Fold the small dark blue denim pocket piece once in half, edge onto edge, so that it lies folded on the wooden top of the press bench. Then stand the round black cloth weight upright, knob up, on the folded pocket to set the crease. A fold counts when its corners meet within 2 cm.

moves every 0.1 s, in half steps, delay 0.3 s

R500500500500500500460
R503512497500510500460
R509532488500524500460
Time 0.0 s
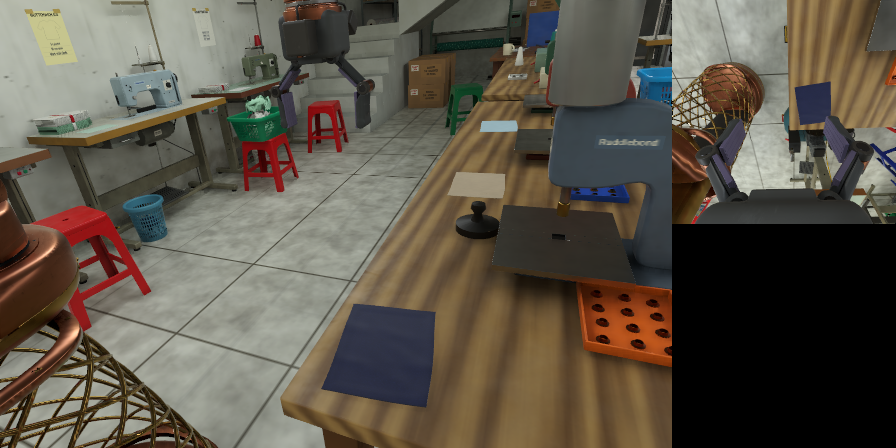C527 R495531383500600500591500458096e440445381

R515552482500538500460
R519564476500546500460
R521570475500552500463
R523572475499554498500
R521570475499554498500
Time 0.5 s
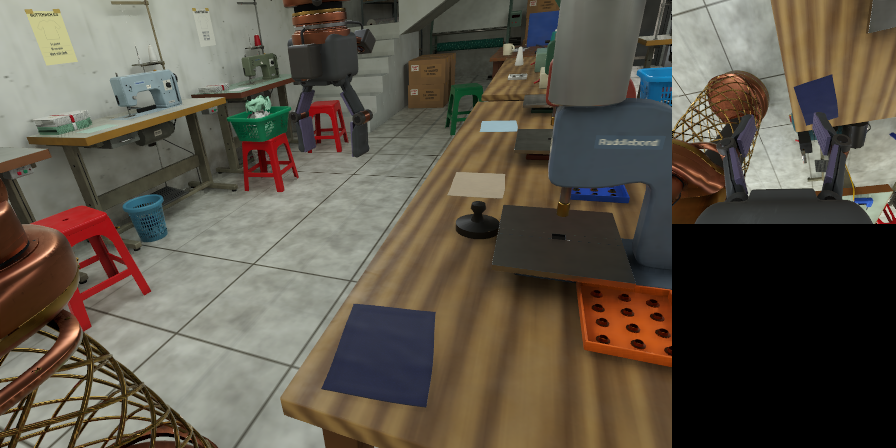C527 R498540380499600500578500437063e445450379

R523570475499552498500
R523572475499552498500
R523572475499554498500
R522568473499554498500
R523570475499552498500
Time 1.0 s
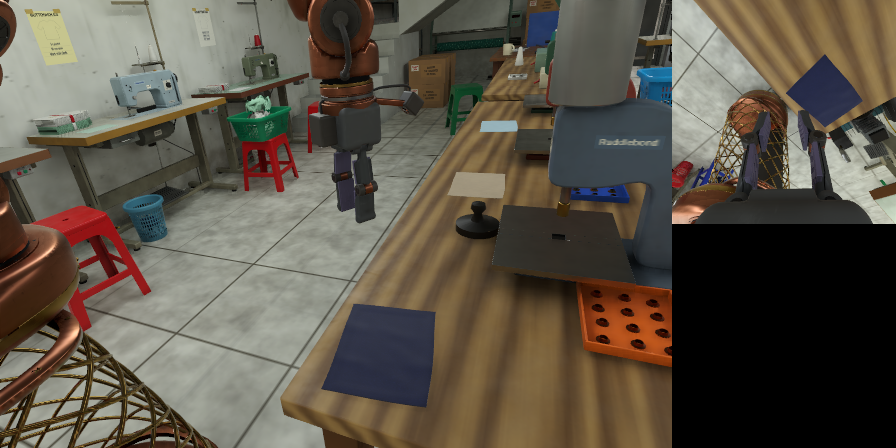C527 R504560373499600500539500408036e455463375

R523572475499552496500
R521570475499554496500
R517564477501548497500
R517554481501540497500
R510534488499526498500
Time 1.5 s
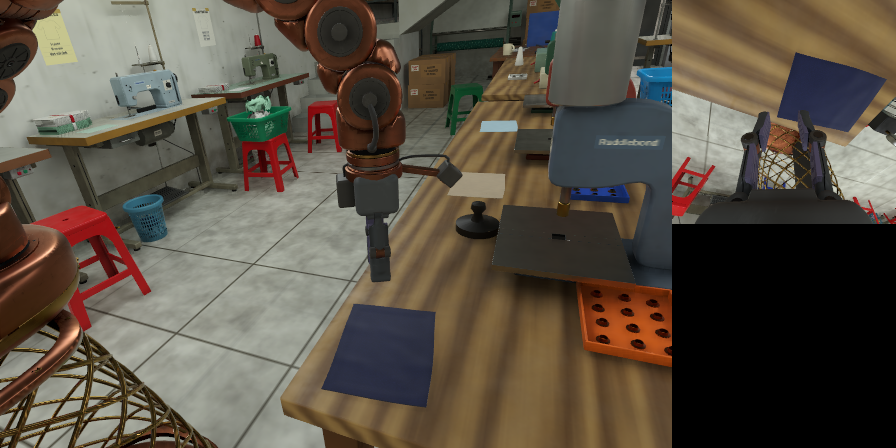C527 R510579366499600500491499400036e464478371

hold
hold
hold
hold
R500502500
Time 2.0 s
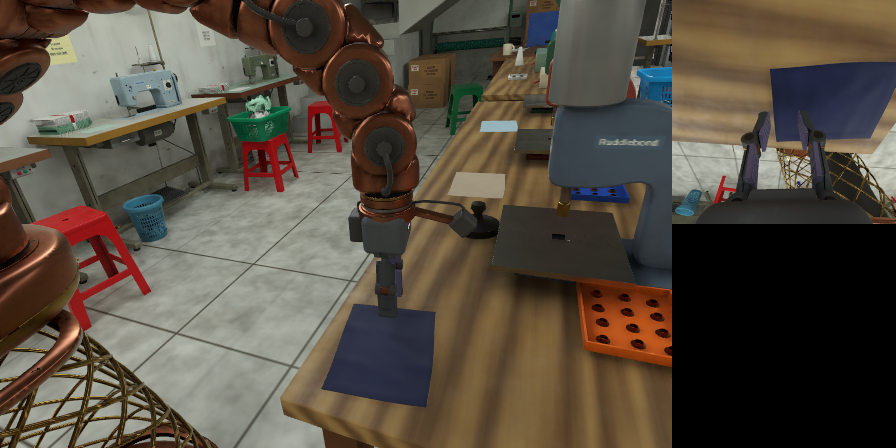C527 R512586364500600500471500404036e467484368

R502504499
R502508499
R502510499
R502510499
R502508499
R502508499
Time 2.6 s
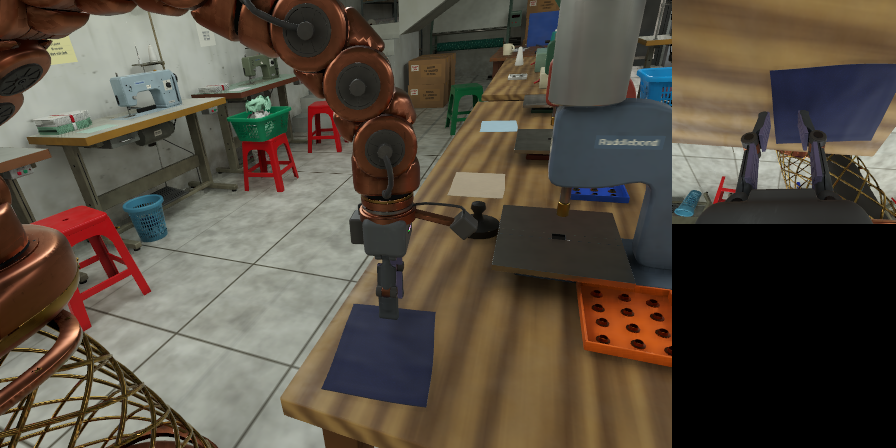C527 R512588364500600500472500404036e468485368

R502508499
R500508500
R500508500
R501510502
R500510500
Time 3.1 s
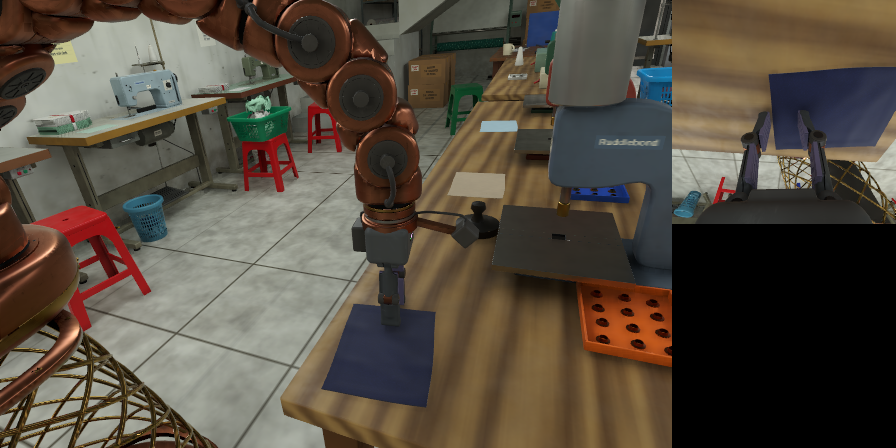C527 R513591363500600500472500404036e469487368

R500500500
hold
hold
hold
hold
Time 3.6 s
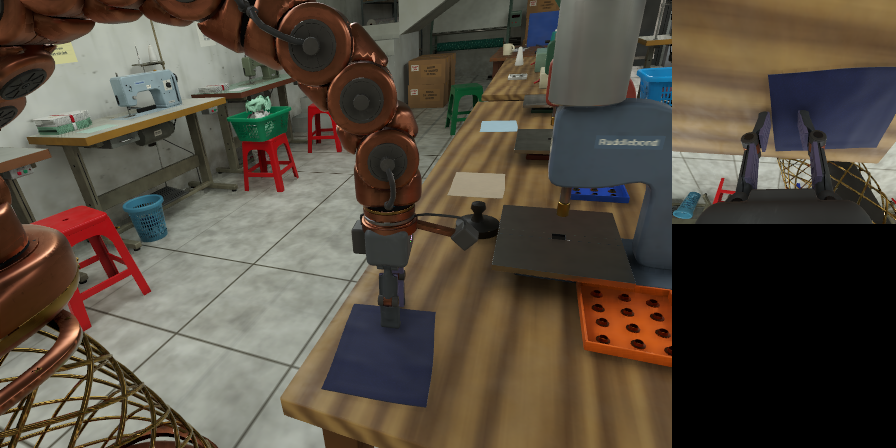C527 R513591363500600499472499404036e469488368

hold
R500500500500502500464
hold
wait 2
R501502502
R501504502
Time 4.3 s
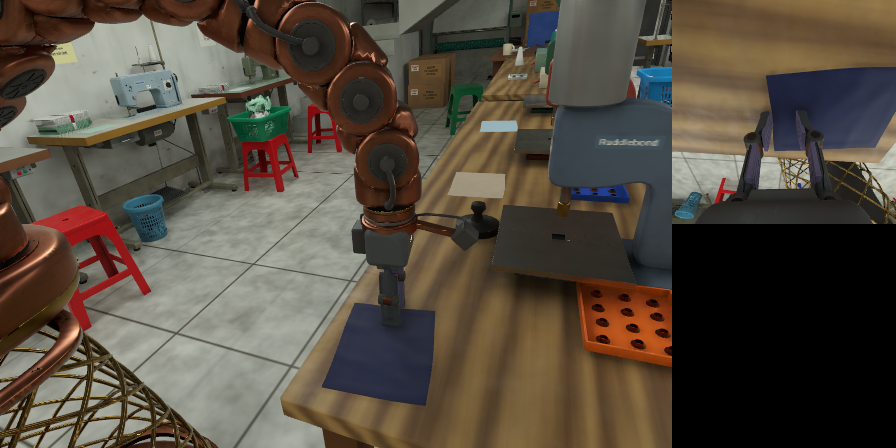C527 R513591363500600500471499404027e469488368

R500504500
hold
R500504500
hold
hold
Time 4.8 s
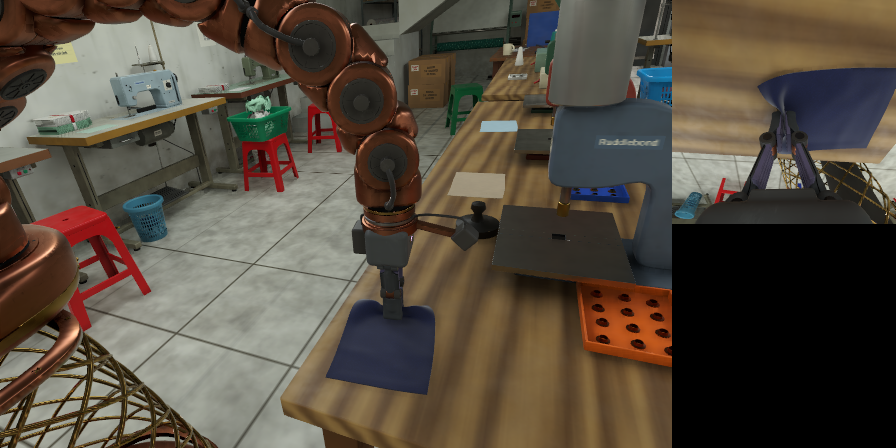C527 R513591363500600500471500404002e469488368

hold
R499488498509500497500
R498472494521500493500
R495456487528500490500
R493456479531500491500
R488460468533500490500
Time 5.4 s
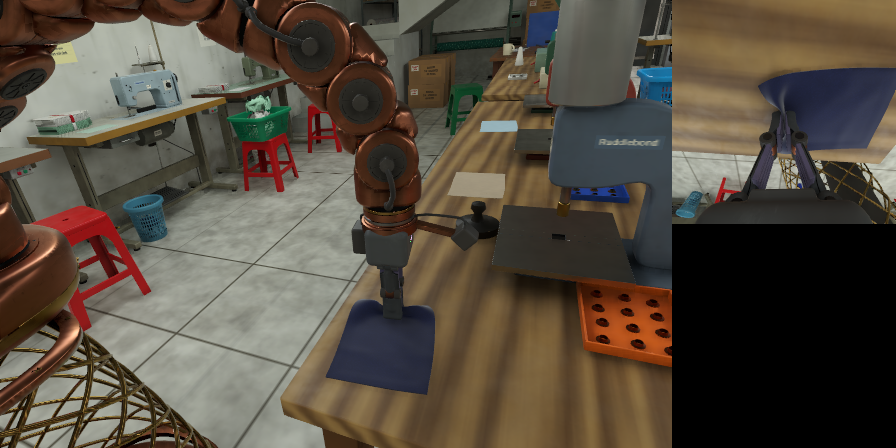C527 R513589363502600504471504404002e467485364

R487466458533500490500
R484478450533498490500
R484490449533500490500
R483504447533500490500
R484510449533500490500
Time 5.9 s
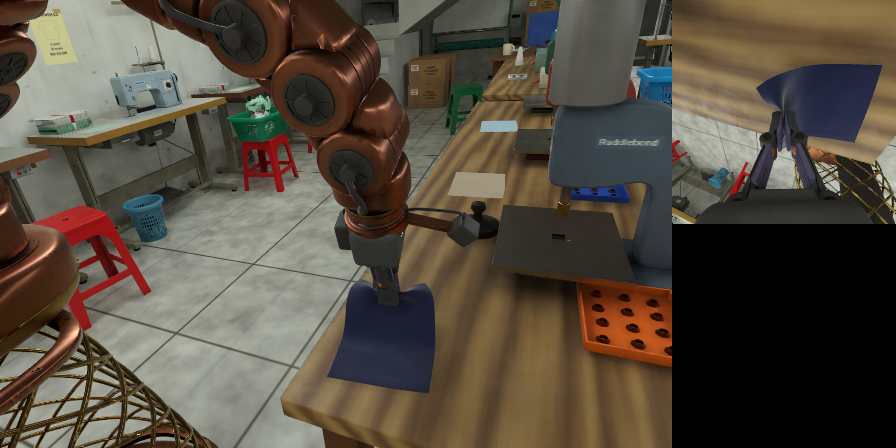C527 R510579355511594532473534410002e457482341

R485520448530502489500
R482528456531502491500
R487528464526502490500
R492526473521500493500
R496518489511500496500
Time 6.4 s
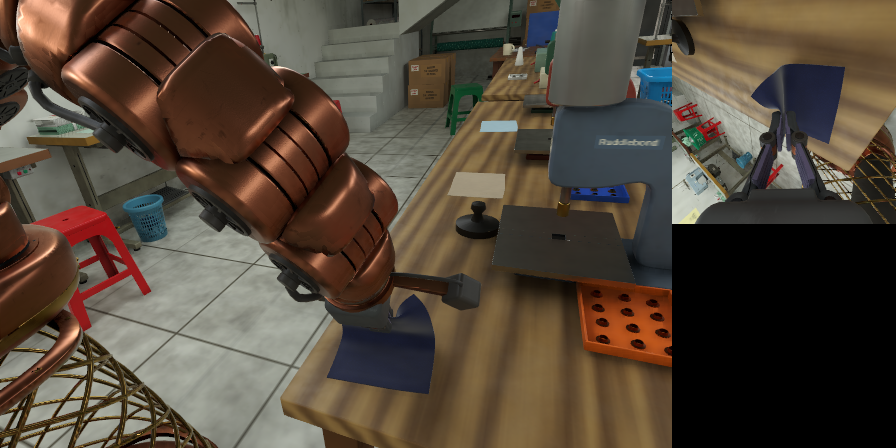C527 R506581342519579558477561424002e450496321

hold
hold
hold
hold
hold
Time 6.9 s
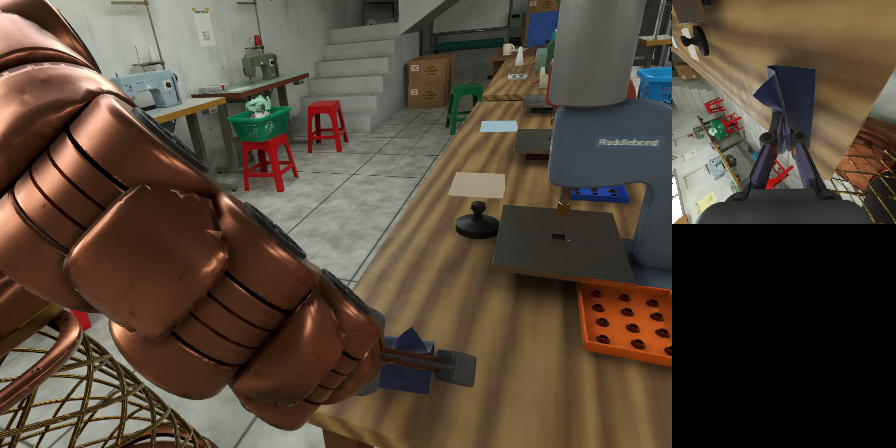C527 R504585337523571567479571432002e449504317

hold
hold
R500500500500500500537
hold
hold
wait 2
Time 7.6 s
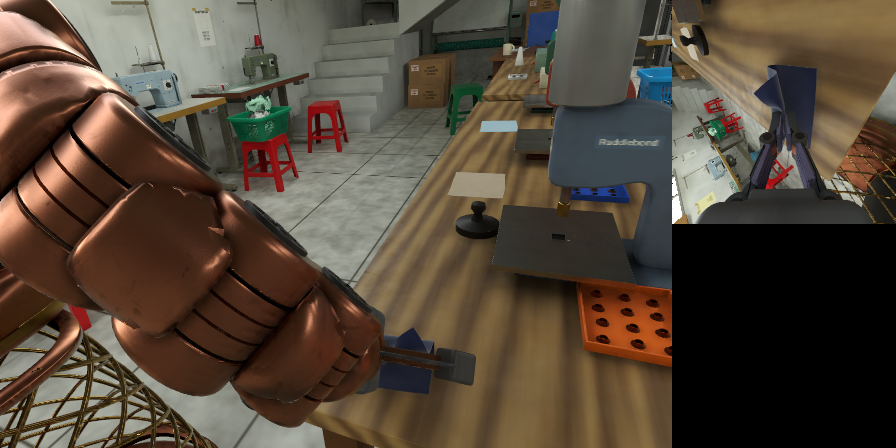C527 R504585337523571567479571432006e449504317

hold
hold
hold
hold
hold
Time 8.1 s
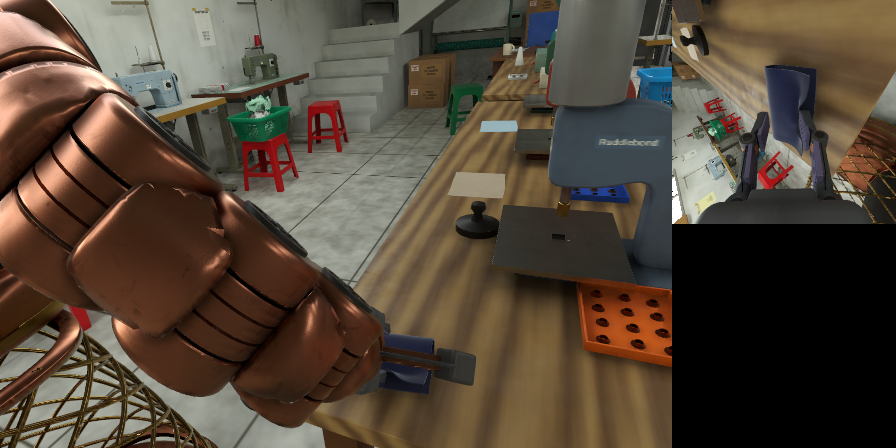C527 R504585337523571567479571432039e449504317

hold
R495482485500500500512
R492462473
R496440478496498499500
R509428497490496497500
R528430530484494491500
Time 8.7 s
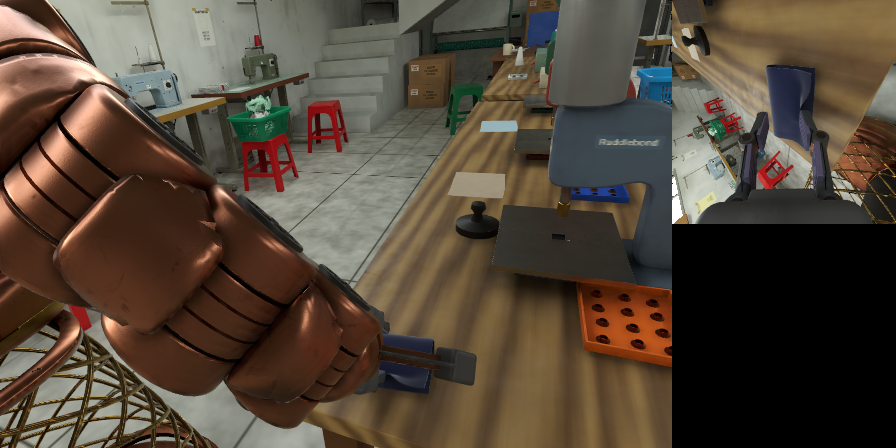C527 R503582334523571567479571432045e448501315

R543446565480490490500
R552466590477488489500
R557484594474490488500
R557496594474492488500
R558498596474492488500
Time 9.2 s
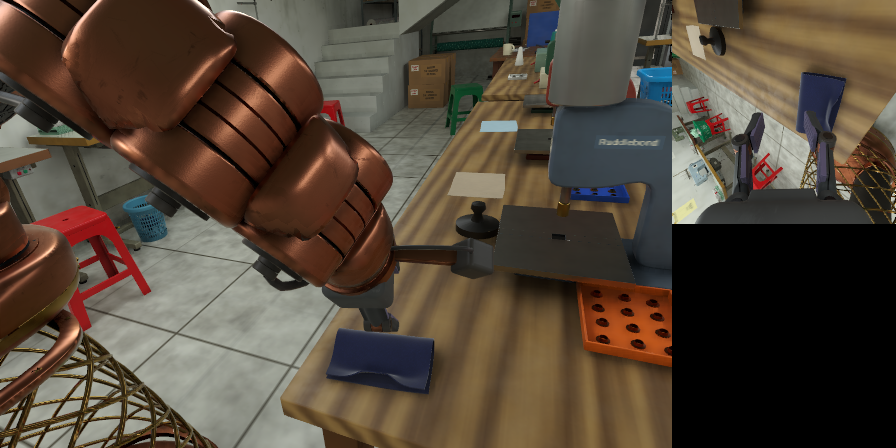C527 R511567345524579557489560421051e449485326

R558500596476490487500
R556502597476490487500
R558504596474492488500
R557504599474492488500
R558504596476492485500
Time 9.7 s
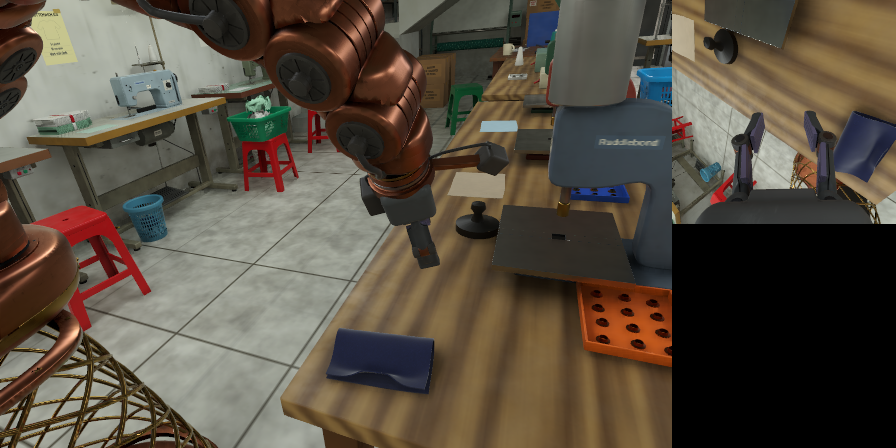C527 R527566370528587540502541409051e459479350

R558502596476490485500
R558500596474490486500
R561500597474492486500
R560502595476492487500
R558508596478492487500
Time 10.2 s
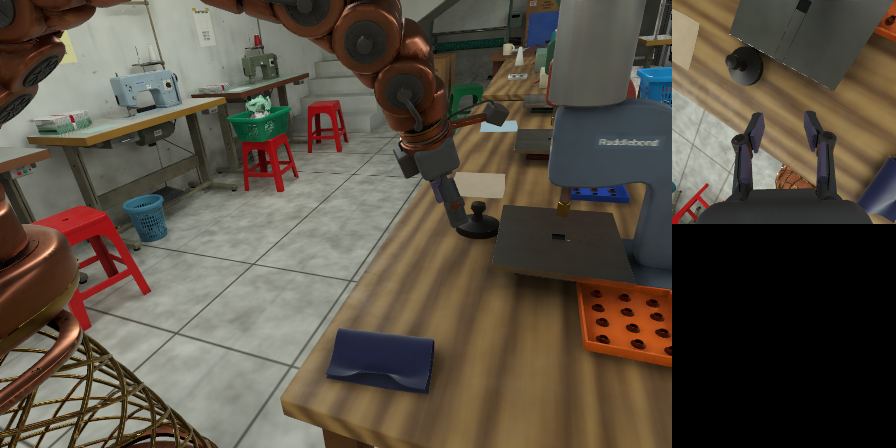C527 R540567393533591524513521403051e466480373

R554518585485494488500e526556571
R549534570491496493500e530572547
R533544539e525566523
R520544520
R507528502
